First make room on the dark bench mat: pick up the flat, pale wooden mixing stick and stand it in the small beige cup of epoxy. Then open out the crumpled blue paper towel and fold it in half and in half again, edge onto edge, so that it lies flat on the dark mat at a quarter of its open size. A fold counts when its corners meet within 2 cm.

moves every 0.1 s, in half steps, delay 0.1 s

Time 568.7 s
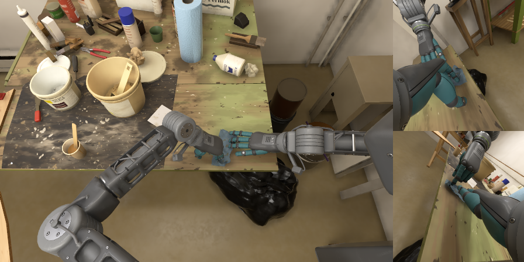C562 R545696331491599513406487533016t556604574i528635605m503636617r482645598e661639301 L504692324491600501401491507029t515484624i515423626m507456575r490460566e426636262

R525486470499470498500i500505496m501512489e526458498
R508494471499472498500i500502498
R489500476499478498500m500504496
R478512484i500502498 Li500499500
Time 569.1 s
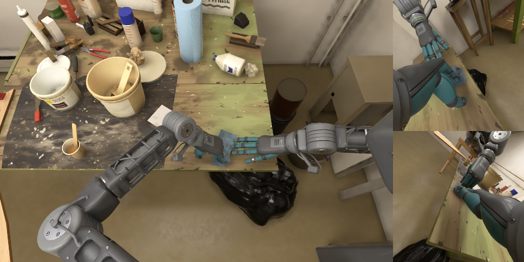C562 R550693325490599511402488515028t555604574i527644597m504651604r482645598e665632301 L505692324491600501401491506029t515484624i515424626m507456575r490460566e426636262

R480516490500494500500i500502497
R486524495
R490526497
R493528501
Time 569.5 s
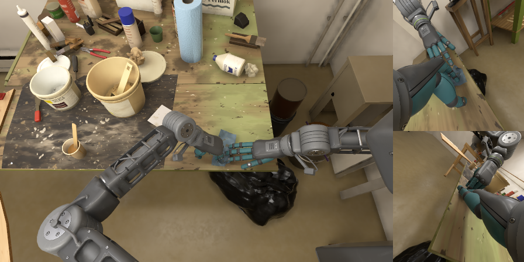C562 R546696323489599510401488508028t555604574i527642599m504653602r482645598e662633303 L504692324491600501401490506029t515484624i515423625m507456575r490460566e426636262

R496530498 Li500499500
R504532499
R512534499
R516536498i500503496
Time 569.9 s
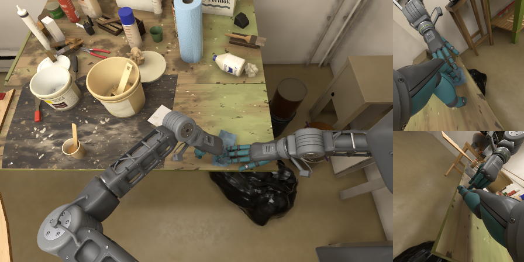C562 R545701323489599510401488509028t555604574i527641600m504654602r482645598e660636302 L504692324490600501401490507029t515484624i515423625m507456575r490460566e426636262

R518538496i500502496
R519538495i501501497m502497503 Li500499501
R519538495m502495506
Ri501498502m503493509r501496504
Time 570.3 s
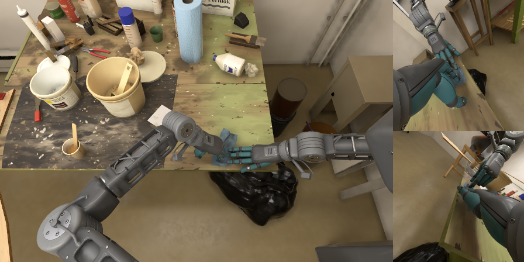C562 R547706323485598511402484508034t555604574i526648591m503659594r482648594e663638299 L504692324490600501401490507030t515484624i515422626m507456575r490460566e426636262

R516526495i501496504m503491512r501495506
Ri501495505m503488514r500494507
Ri502495504m504487516r500493508
Rm504485517r500493508
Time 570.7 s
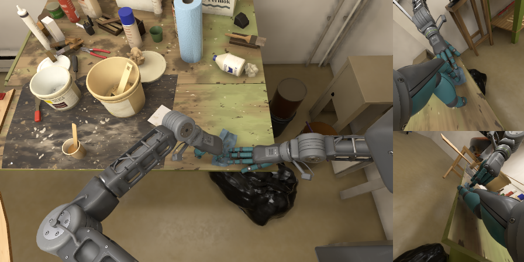C562 R547706323484598511402483508035t555604574i526649590m503660593r482648593e663638299 L504692324491600501401490507030t515484624i515422626m507456575r490460566e426636262

Rm504484518r500493508
Ri501493507m504482520r500492509
Ri501491510m504481521r500492509 L502506496i500501499
Ri501493509m504480521r500492509 L502502496
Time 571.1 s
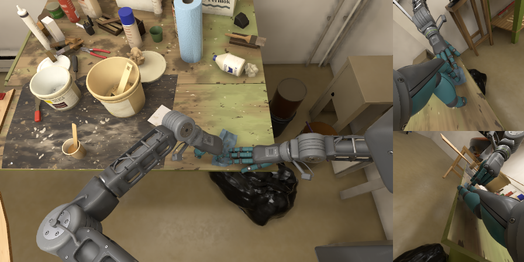C562 R547706323483598511402482508034t555604574i527647590m503659595r483647595e663638299 L504692324491600501401490507030t515484624i515422626m507456575r490460566e426636262

Ri501493509m504479521r500492509 L502494496i501501499
Ri501493509m504478521 L502484496i501502500
Ri501493509m505477521r499492508 L497474500
Rm505477521r499493507 L487470503i499500501
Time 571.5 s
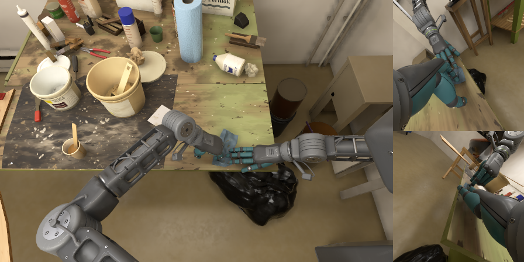C562 R547706323482598512402481508032t555604574i527645593m503657598r483645598e664638299 L504691324490599501401490506029t515484624i516423625m507456575r490460566e426635262

Ri500492510m505477521 L477466506i499500500
Rm505477521 L472466507
Rm505476521r499495505 L466464511499500496500
Ri499492509r498496504 L459466516498500491500
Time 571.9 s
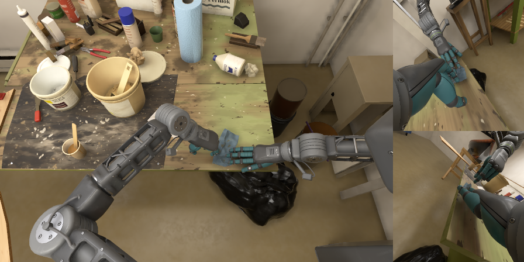C562 R547705323481598512402480508031t555604574i528645595m504655600r483643599e664638299 L499684325489599501401489507029t515484624i515423625m507456575r490460566e424633261

Rm505476521 L450466521498500484500
Ri499492509 L443468524498500478500
Rm505475521r498497503 L447470523498500478500
Ri499491509 L456476519499500483500
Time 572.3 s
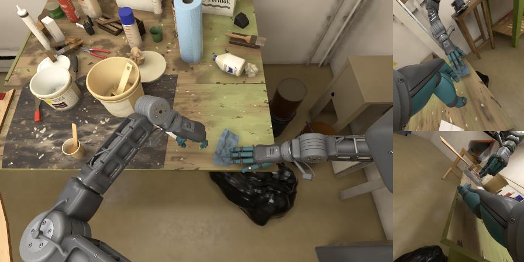C562 R547705323481597512402480508030t555604574i528644596m504655600r483643600e664638299 L490677330499600500400499507029t515484624i515423625m507456575r490460566e422630258

Rm506474521r498498502 L475486510499500488500
Ri498491509 L490496503
Rm506474521r498499501
hold
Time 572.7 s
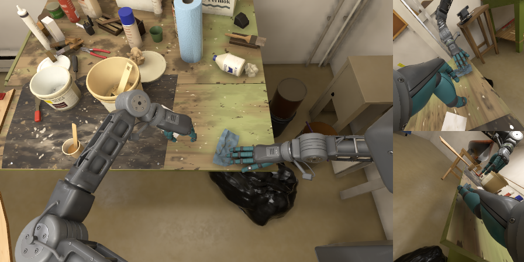C562 R546705323481597512402480508030t555604574i528644596m504654601r482643600e664638299 L484673333508600500401508507029t515484624i515423625m507456575r490460566e421630257

Rr499500500 L503502498
Rm506474521
Rr500501499
Ri497491509
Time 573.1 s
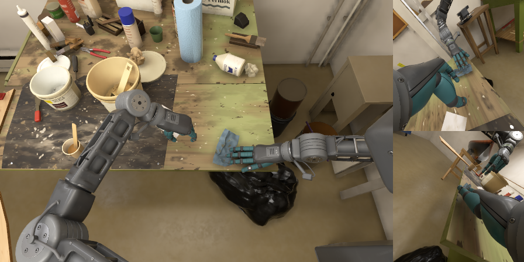C562 R546705323481597512402480508030t555604574i528644596m504654601r481643599e664638299 L484673333508600500401508507029t515484624i515423625m507456575r490460566e422630257

Rm506473521r501501499 L505502496
hold
Rm506473522
hold
Ri496491509m507473522r501500500
L503502498
R514528495m507472522r501500500
R509520495
